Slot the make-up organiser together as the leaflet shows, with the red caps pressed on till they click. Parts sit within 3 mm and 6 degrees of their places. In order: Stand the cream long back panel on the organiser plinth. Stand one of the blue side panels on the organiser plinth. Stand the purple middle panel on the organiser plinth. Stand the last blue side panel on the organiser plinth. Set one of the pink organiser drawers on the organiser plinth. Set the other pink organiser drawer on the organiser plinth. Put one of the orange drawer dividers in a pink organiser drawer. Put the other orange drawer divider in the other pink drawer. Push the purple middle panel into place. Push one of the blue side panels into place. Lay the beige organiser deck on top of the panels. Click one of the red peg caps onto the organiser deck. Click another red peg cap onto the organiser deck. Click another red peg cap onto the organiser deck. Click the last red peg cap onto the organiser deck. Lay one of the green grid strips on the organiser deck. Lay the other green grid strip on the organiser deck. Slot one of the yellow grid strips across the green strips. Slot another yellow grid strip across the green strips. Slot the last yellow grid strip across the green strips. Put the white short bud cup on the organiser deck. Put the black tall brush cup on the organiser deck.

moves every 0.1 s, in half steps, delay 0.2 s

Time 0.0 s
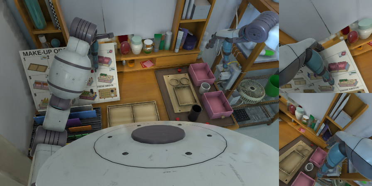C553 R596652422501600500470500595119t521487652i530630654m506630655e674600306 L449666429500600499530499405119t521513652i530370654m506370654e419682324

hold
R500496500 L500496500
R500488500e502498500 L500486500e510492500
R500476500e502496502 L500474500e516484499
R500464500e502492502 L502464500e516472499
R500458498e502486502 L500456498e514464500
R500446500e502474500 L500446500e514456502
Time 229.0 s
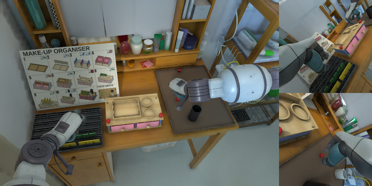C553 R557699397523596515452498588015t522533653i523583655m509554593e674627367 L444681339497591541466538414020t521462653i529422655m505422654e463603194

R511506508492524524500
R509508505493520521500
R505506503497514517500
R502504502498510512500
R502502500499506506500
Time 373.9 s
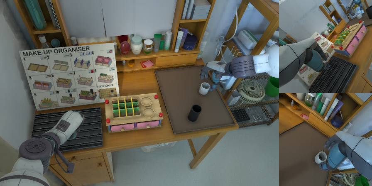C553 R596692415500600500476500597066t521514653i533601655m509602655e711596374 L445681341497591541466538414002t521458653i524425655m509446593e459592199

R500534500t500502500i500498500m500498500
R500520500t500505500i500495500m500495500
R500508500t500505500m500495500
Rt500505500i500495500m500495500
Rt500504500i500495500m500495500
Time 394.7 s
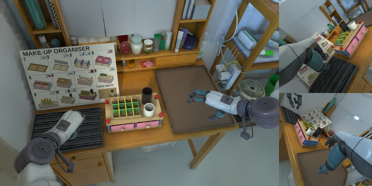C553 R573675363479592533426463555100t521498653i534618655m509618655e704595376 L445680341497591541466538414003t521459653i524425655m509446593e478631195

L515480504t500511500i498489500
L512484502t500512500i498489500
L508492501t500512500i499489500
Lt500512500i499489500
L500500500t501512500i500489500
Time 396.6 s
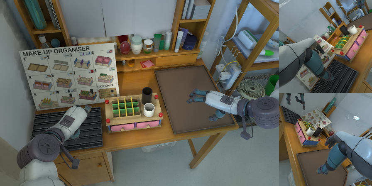C553 R573675363479592533426463555100t521498653i534618655m509618655e704595376 L449674341497591541466538414068t521502653i521382655m509446593e476628193

done
